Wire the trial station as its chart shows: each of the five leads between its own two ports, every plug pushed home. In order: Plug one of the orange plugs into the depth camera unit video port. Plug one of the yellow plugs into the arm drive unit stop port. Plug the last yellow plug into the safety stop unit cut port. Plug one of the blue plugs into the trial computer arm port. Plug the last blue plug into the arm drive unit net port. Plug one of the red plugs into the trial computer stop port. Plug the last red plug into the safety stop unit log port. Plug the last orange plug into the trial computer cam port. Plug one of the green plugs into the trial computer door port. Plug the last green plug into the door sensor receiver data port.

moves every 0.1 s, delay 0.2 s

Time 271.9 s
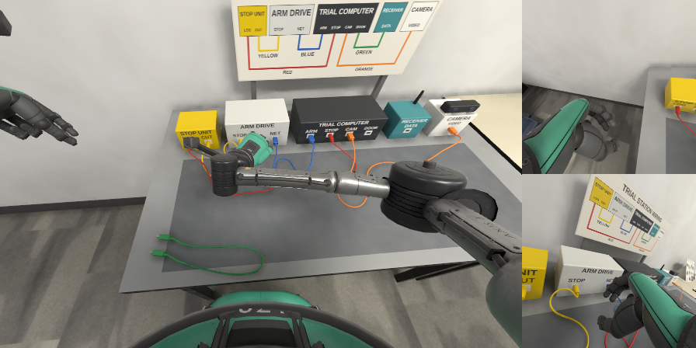C553 R492609350494589545553464577033t515523625i524571625m506571625r490541566l478539559e566571294 L403572330532595503569479430020t515471624i524436626m506436625r490460566l479461560e375522231 E500549

R477504494502495500500
R487502497501497500500
hold
R499500499
hold
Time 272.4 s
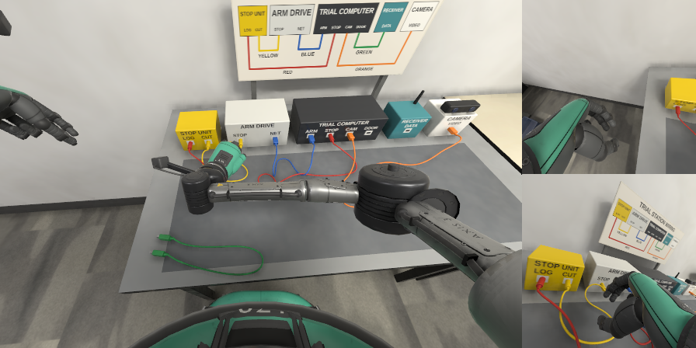C553 R476612346489587548543460581033t515523625i524571625m506571625r490541566l478539559e555572293 L403572330532595503569479430020t515471624i524436626m506436625r490460566l479461560e375522231 E500549

R500500500
B499500501
B492500508
B480499521
L500498496501500500500 B466498534
B454497546
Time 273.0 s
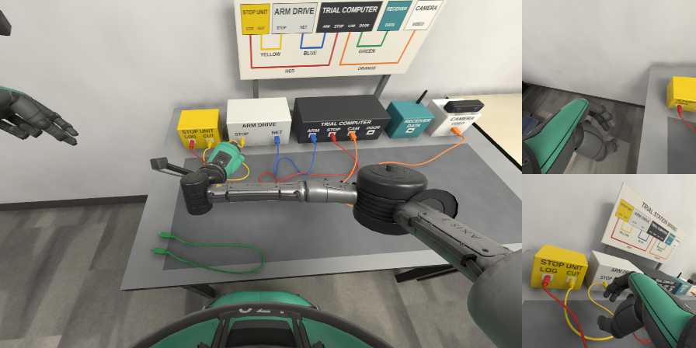C553 R475613346489587548543461581033t515523625i524571625m506571625r490541566l478539559e555572292 L403572330532595503569478431020t515471624i524436626m506436625r490460566l479461560e375522231 E500549

B445496555
B441495560
B441495560
B445495557
B452496549
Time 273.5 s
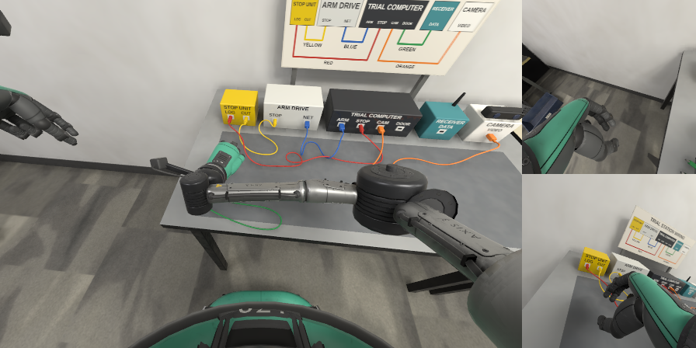C553 R475612346489587548543460581033t515523625i524571625m506571625r490541566l478539559e557572296 L403572331533594504569479430020t515471624i524436626m506436625r490460566l479461560e375522237 E500549

B462497538
B476499525
B490500511
hold
hold
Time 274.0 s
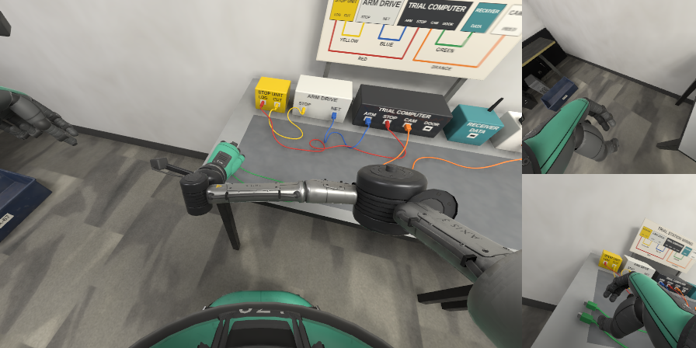C553 R475612347489587549543460581033t515523625i524571625m506571625r490541566l478539559e555573296 L403571331533594504569480430020t515471624i524436626m506436625r490460566l479461560e375522233 E500549

hold
hold
hold
hold
hold
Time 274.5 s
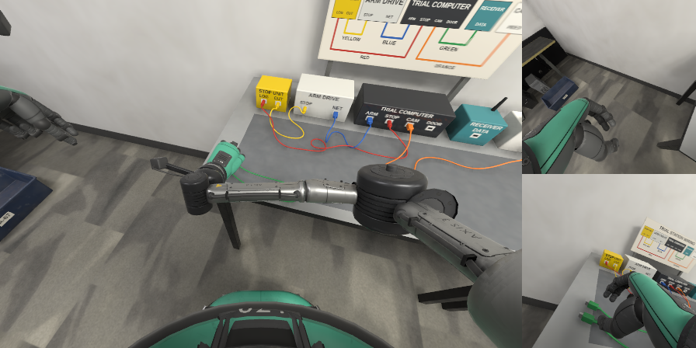C553 R475612346489587548543460581033t515523625i524571625m506571625r490541566l478539559e555572294 L403572331532595504569479430020t515471624i524436626m506436625r490460566l479461560e375522231 E500549

hold
hold
Rt500509500i497509500m498510500
Rt501521497i497512500m498511500
Rt501521497m498510500
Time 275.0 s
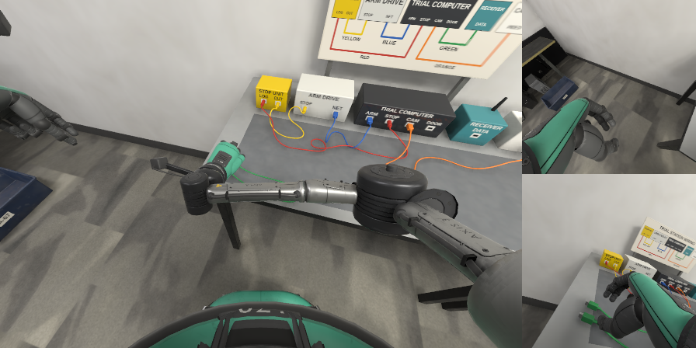C553 R475612346489587548543460581033t515524625i524571625m506571625r490541566l478539559e555572293 L403572330532595504569479430020t515471624i524436626m506436625r490460566l479461560e375522230 E500549

Rt502517497
Rt501509498
hold
hold
hold
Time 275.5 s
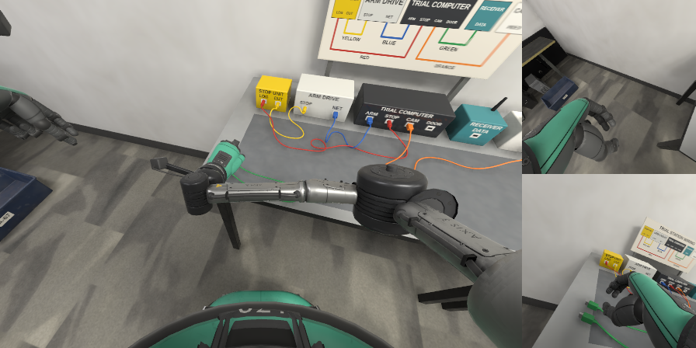C553 R475612346489587548543460581019t517548621i521583625m504583625r490541566l478539559e555572293 L403572330532595504569479430020t515471624i524436626m506436625r490460566l479461560e375522230 E500549

hold
R500510500500499500500
R500519500
R501519500500498500500
R501514500
R501512499500499501500
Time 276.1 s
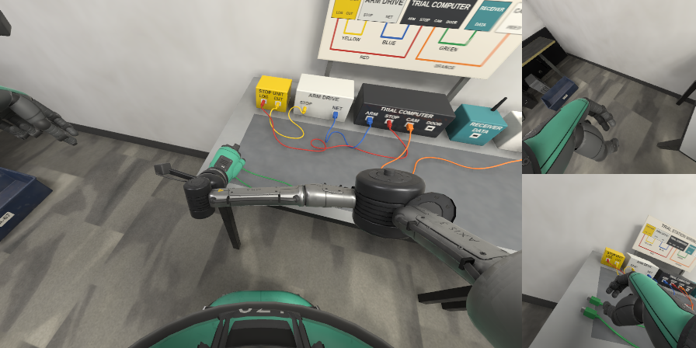C553 R475617346489587548542460582019t517549621i521583625m504583625r490541566l478539559e554574292 L403572330532595504569479430020t515471624i524436626m506436625r490460566l479461560e375522230 E500549

R500510499
R500505500
hold
hold
hold
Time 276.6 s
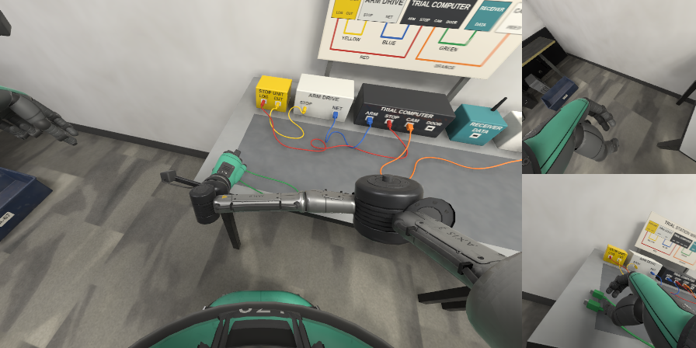C553 R475622346487587548541461582019t517549621i521583625m504583625r490541566l478539559e555576291 L403572330532595504569479430020t515471624i524436626m506436625r490460566l479461560e375522230 E500549

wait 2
R497506502
R495512503
R494515503500499500500e491501499
R494514503
R496511502
R499508500
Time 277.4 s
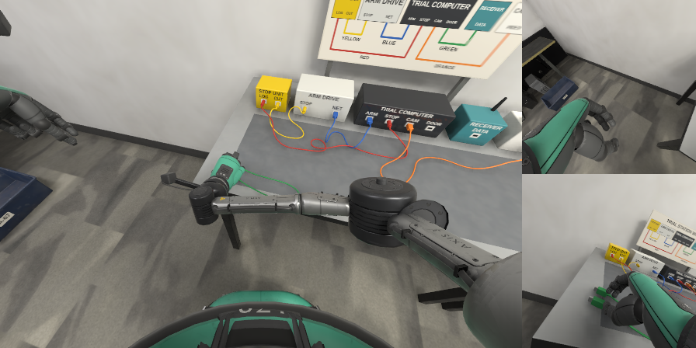C553 R473627347487587548541461582019t517549621i521583625m504583625r490541566l478539559e552577290 L403572330532595504569479430020t515471624i524436626m506436625r490460566l479461560e375522230 E500549

R500504499
hold
Rt499497501
Rt499496501
hold
